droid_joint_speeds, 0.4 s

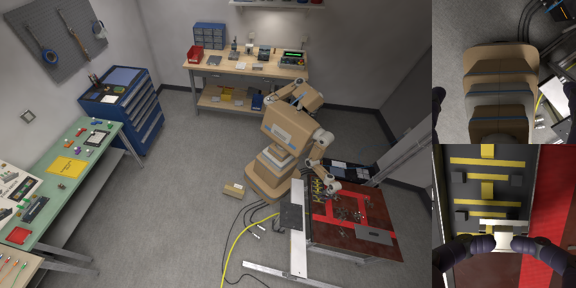R joints 5 -2 110 109 6 -107 -65, -66 -543 45, 0 0 -100, 63 -78 0, 13, tips 0 -16 130, 0 14 130. L joints 124 -14 -89 95 -82 26 -69, 283 -26 337, 0 0 -100, 0 -100 0, 126, tips 0 75 146, 0 -74 147. Torso joints 309. Base. Camera -1148 -536 1673, 36 51 -78, 79 -61 -4

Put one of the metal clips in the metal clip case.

[0.03, -0.05, 0.18, 0.04, 0.02, 0.02, -0.18, 1.00, 0.000, 0.000, 0.000, 0.000, 0.000, 0.000, 0.00, 0.00, 0.00, 0.00, 0.00, 0.00, 0.00, 0.00, 0.000, 0.000, 0.000, 0.000, 0.000, 0.000, 0.000, 0.000, 0.000, 0.000]
